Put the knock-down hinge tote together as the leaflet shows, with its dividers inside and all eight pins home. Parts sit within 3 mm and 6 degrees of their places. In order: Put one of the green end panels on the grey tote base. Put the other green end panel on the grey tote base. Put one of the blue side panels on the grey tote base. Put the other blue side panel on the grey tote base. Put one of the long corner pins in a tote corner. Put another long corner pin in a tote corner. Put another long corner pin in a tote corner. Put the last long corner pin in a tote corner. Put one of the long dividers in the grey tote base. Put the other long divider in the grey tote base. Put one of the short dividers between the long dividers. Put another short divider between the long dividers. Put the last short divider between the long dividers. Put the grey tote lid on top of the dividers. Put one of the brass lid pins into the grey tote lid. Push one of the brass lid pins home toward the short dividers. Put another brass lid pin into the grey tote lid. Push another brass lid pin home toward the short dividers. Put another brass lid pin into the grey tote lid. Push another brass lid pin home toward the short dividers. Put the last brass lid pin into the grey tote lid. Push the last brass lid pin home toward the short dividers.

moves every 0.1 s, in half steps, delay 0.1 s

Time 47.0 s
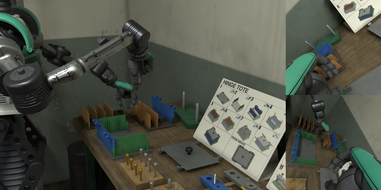C518 R491577528503599512506488599025t515527624i524567625m506567626r490541566l479539559e428558450 L480631623506600503409507460026t515474624i523433625m506433625r490460565l478460558e393584672

L565500582
L567500582500500500500
L567500582l500501501
L565500582
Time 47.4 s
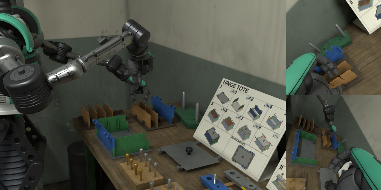C518 R491577528503599512506488599025t515527624i524567625m506567626r490541566l479539559e428558450 L494631641505600503409506460026t515474624i523433625m506433625r490460566l479460559e395580674

L565498582
L565498582500500500500
L565500582
L564504578500498500500
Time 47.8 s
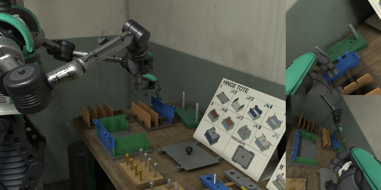C518 R491577528503599512506488599025t515527624i524567625m506567626r490541566l479539559e428558450 L508630659504600502409505460026t515474624i523433625m506433625r490460566l479461560e400577673

L560518571e546486471
L551530559
L533536539
L517534518
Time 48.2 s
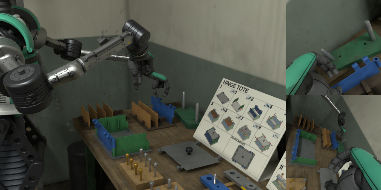C518 R492577528503599512506488599025t515527624i524567625m506567626r490541566l479539559e428558450 L519635673504600502409504459026t515474624i523433625m506433625r490460566l479461560e410575667

L505522505
hold
hold
hold
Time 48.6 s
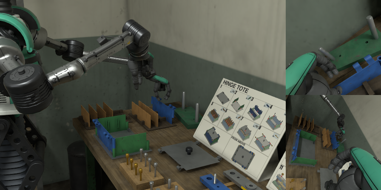C518 R491577528503599512506488599025t515527624i524567625m506567626r490541566l479539559e428558450 L521639675504600502409505459026t515474624i523433625m506433625r490460566l479461560e412575663

hold
L500500500
hold
L502500499
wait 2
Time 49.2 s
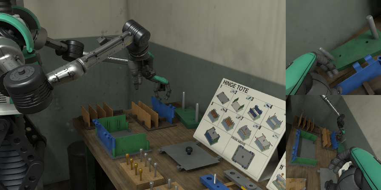C518 R491577528503599512506488599025t515527624i524567625m506567626r490541566l479539559e428558450 L521639675504600503409505459026t515474624i523433625m506433625r490460566l479461560e413575663

hold
L498518499
L496538499
L498542499
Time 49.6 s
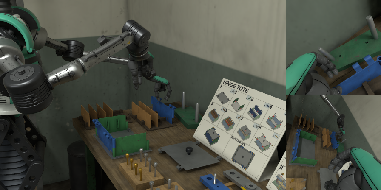C518 R491577528503599512506488599025t515527624i524567625m506567626r490541566l479539559e428558450 L521640675505600503409505459026t515474624i523433625m506433625r490460566l479461560e413576663

L501534498t500497500i500502500m500502500
L499522498t500495500i500507500m500508500
L500510500i500505500m500504500
Lt500496500i500504500m500505500
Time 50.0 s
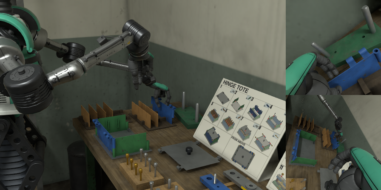C518 R492577528503599512506488599025t515527624i524567625m506567626r490541566l479539559e428558450 L521648674504600502409505459021t515471624i523435625m506435625r490460566l479461560e414578659

L500498500t500496500i500504500m500504500
Lt500496500
Lt500496500i500505500m500505500
Lt500496500i500505500m500505500
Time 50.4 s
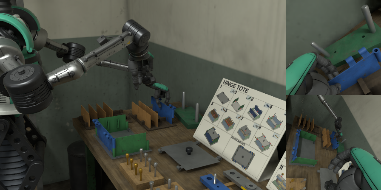C518 R491577528503599512506488599025t515527624i524567625m506567626r490541566l479539559e428558450 L521648674505600503409505459010t515466624i523441625m506441625r490460566l479461560e414578659

Lt500496500i500505500m500505500
Lt499496500i500505500m500505500
Lt499495500i500504500m500504500
Lt500499500i500501500m500501500
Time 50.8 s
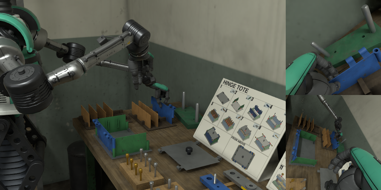C518 R491577528503599512506488599025t515527624i524567625m506567626r490541566l479539559e428558450 L521648674505600503409505459001t515462625i524447626m506447626r490460566l479461560e414578659

Lt501492497i499503498m500503498r500500499l500500499
Lt502485494i498506497m499506496r500500497l501500497
Lt502481492i498509496m499508495
Lt502483493r500500497l501499497
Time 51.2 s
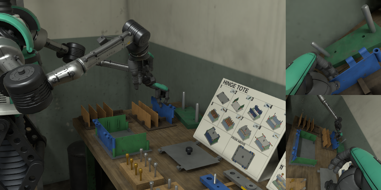C518 R491577528503599512506488599025t515527624i524567625m506567626r490541566l479539559e428558450 L521648674504600503409505459000t515460624i523448625m507447625r490460565l479461559e414578659

Lt502483493m499509495r500500497l501499497
hold
Lr500500497l500500498
hold
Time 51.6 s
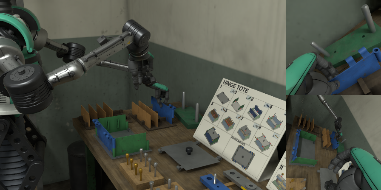C518 R491577528503599512506488599025t515527624i524567625m506567626r490541566l479539559e428558450 L521648674504600503409505459000t515460624i524448625m506448625r490460561l479460555e414578659

Li497509496r500499497l500500498
L498498501
L498484501
L498458501r499499498l500499499
L502426499
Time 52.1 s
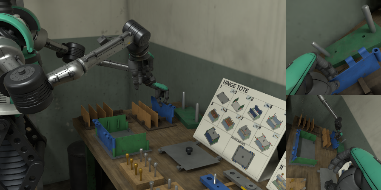C518 R492577528503599512506488599025t515527624i524567625m506567626r490541566l479539559e428558450 L521646674504600503409505459000t515460624i523448625m506448625r490459558l479460552e414578660

L502402499
L496396491r500499499l500499499
L490404476e486468533
L478430454e482480527
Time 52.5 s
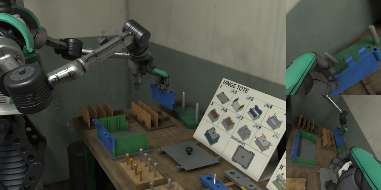C518 R492577528503599512506488599025t515527624i524567625m506567626r490541566l479539559e428558451 L520627673505600503409506459000t515460624i523448625m506448625r490458556l478459551e411574666

L466464426e478500518
L457490408500500500500e478514512
L456498404e483516506
L458498401499500498500e488516501
